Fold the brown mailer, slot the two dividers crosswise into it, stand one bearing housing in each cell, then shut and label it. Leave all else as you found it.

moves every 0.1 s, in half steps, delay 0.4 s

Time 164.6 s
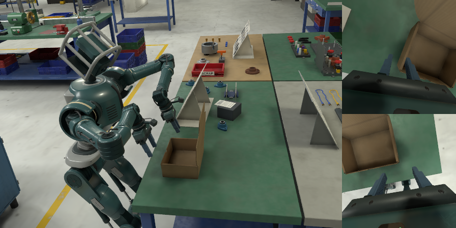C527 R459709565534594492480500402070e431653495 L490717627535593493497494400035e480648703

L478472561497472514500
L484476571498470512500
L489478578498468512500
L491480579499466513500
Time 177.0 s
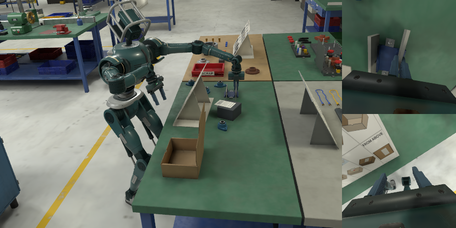C527 R468709696529594481447500415070e417653640 L598738787499600500598501480006e535666824

L490444515
L481458531
L477466538500500500500
L473464540
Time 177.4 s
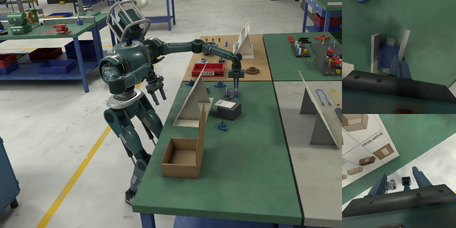C527 R468709696529594481447500415070e417653640 L598733787499600500598501480006e535663825

L461466547
L446472552e465484576
L438476559
L435476560
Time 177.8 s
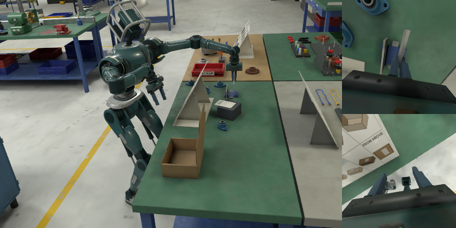C527 R468709696529594481447500415070e417653640 L594722793500600500598500480006e532658834

L439478558
L441478554
L434478546
L429480534
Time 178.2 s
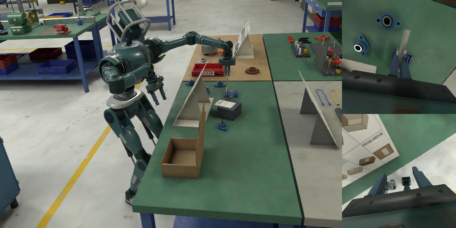C527 R468709696529594481447500415070e417653640 L583716804500600500598500480006e524655851

L424484527
L419486526
L421486527
L422490526
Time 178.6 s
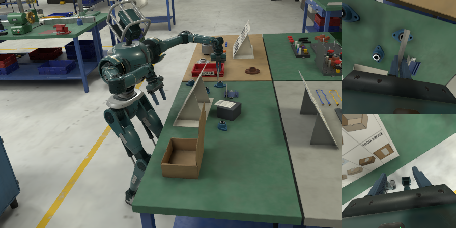C527 R468709696529594481447500415070e417653640 L569711816500600500598500480006e513657866

L420494520e441526532
L413500516
L413500514
L414498515
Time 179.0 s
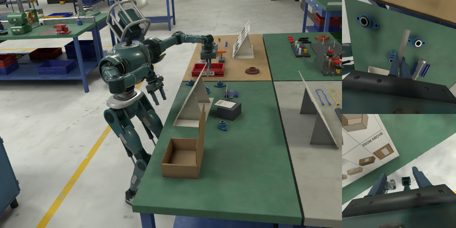C527 R468709696529594481447500415070e417653640 L552707822500600500598500480006e500661876

L415496517
L425494516e433502518
L456496510e458492511
hold
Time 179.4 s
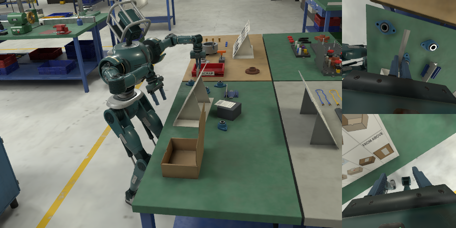C527 R468709696529594481447500415070e417653640 L534707826501600500598500480006e486666883

L500500500
hold
hold
B500498500
